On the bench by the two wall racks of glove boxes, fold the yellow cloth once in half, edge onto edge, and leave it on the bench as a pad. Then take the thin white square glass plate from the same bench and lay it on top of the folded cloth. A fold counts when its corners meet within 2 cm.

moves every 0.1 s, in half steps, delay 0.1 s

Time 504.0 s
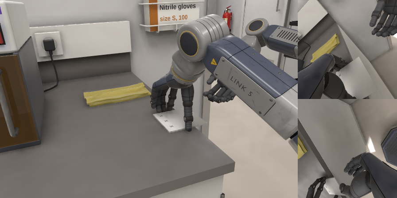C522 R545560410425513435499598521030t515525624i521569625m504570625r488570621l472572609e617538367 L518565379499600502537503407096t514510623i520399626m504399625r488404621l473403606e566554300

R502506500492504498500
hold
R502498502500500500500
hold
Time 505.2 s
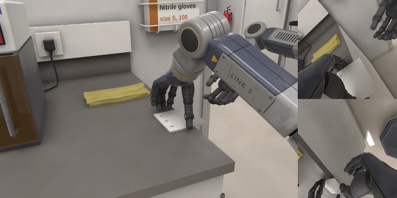C522 R545561409423511437502599515030t515525624i521569625m504570625r488570621l472572609e616537367 L518563379499600503538503408096t513513622i520396625m504396625r488400621l473401605e564553300

R502502498498500500500 L490452494i501493496
R498504490496502500500 L484434486t501503498i501495497l499493495e458456492
R492508480494504500500 L476428468498502500500i501495497l499495497
R486512466492504502500 L468436444
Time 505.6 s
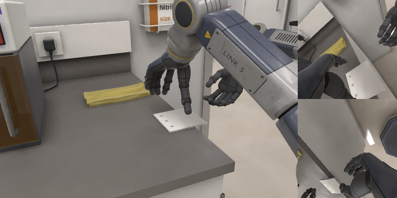C522 R544562407422509438502599512030t515525624i521569625m504570625r488570621l472572609e617536365 L514550375499600502538502407096t515519620i521392623m504388622r488388619l472391599e557545298

R482516456490504502500 L464450426
R480518450490506502500 L462460418t500500499i500495497
R480518452490506502500 L461464416498502500500t500499500
R484516460490506502500 L462466418
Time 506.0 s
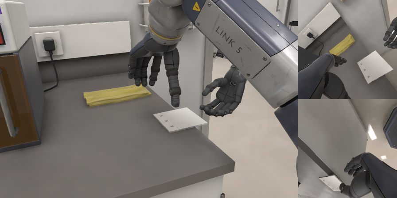C522 R539566397420503440500600505030t515525624i521569625m504570625r488570621l472572609e622533360 L505541358499600502537502407096t515518619i521390622m504387622r488388618l472390598e555539292

R488512470492504500500 L462468418498502498500e494466468
R492508478494502500500 L464466418e494462466
R496506488 L466468422
L472474434498502500500
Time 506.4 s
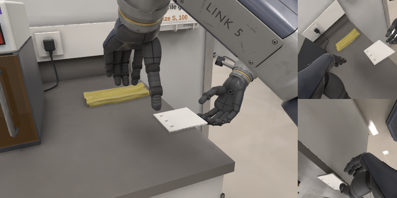C522 R536568392419500442500600500030t515525624i521569625m504570625r488570621l472572609e624532358 L497534340500600501536501407096t515518620i521390622m504387622r488388618l472390598e554532285

R502498500500502500500 L480478452
L486484468
L492490480
hold
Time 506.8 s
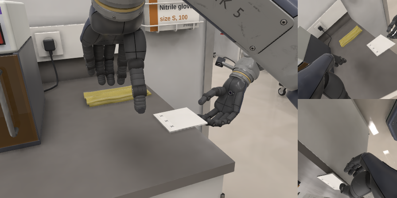C522 R536568391418500442500600500030t515525624i521569625m504570625r488570621l472572609e625532358 L493531331500600500535500406096t515518620i521390622m504387622r488388618l472390598e553528283

L502498498
hold
hold
R496500496
R488500492
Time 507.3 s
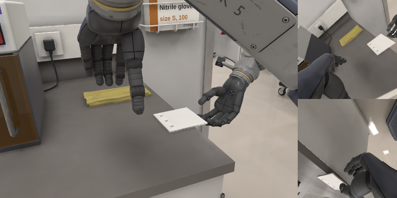C522 R536568391418501442500600500030t515525624i521569625m504570625r488570621l472572609e625531358 L493531331500600500535500406096t515518620i521390622m504387622r488388618l472390598e553528283

R480498486
R474498482
R476498482
R480500486
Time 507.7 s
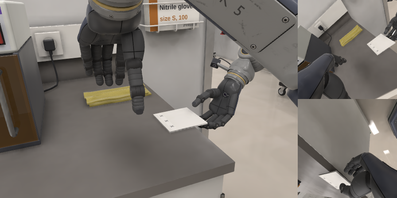C522 R530568388418500442500600500030t515525624i521569625m504570625r488570621l472572609e623530358 L493531331500600500535500406096t515518620i521390622m504387622r488388618l472390598e553528283

R486500490
R492498494
R498498496
hold
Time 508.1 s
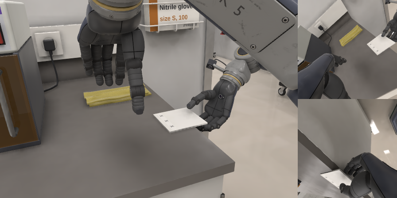C522 R527568386418500442500600500030t515525624i521569625m504570625r488570621l472572609e623529358 L493531331500600500535500406096t515518620i521390622m504387622r488388618l472390598e553528283

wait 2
Rt500504500i500496500m500495500r500495500l500495500
hold
Ri500496500m500495500r500495500l501495500
Rt500503500i500496500m500495500r500495500l501495500
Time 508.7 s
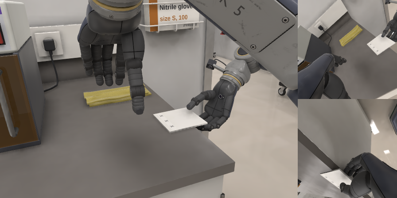C522 R528568386418500442500600500023t515528624i521566625m504565625r488566621l472567609e623529357 L493531331500600500535500406096t515518620i521390622m504387622r488388618l472390598e553528283

Rt500503500i500496500m500495500r500495500l500495500
Rt500503500i500496500m500495500r500495500l500496500
Rt500503500i500496500m500495500r500495500l500496500
Rt500503500i500496500m500495500r500495500l500496500
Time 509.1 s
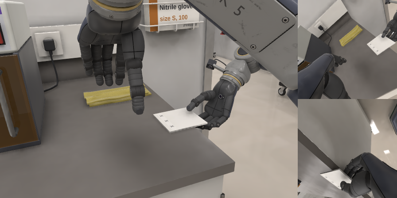C522 R528568386418500442500600500014t515531624i521561625m504560625r488560622l472562609e623529357 L493531331500600500535500406096t515518620i521390622m504387622r488388618l472390598e553528283

Rt500503500i500496500m500495500r500495500l500496500
Rt500504500i500496500m500495500r500495500l500496500
Rt500504500i500495500m500494499r500495500l500495500
Rt500504500i500495500
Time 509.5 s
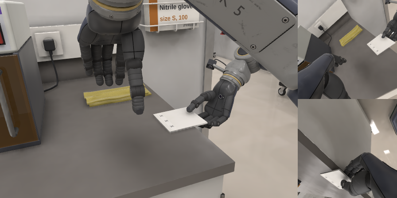C522 R528568386418501442500600500005t515535624i521557625m504554626r488554622l472557609e623529357 L493531331500600500535500406096t515518620i521390622m504387622r488388618l472390598e553528283

Rt499500500i500495500m500499499l500497500
Rt500504499i500499499m500499499r500496500l500496500
Rt501512495i500496497m500497498
Rt502521492i499493496m500495498r500497499
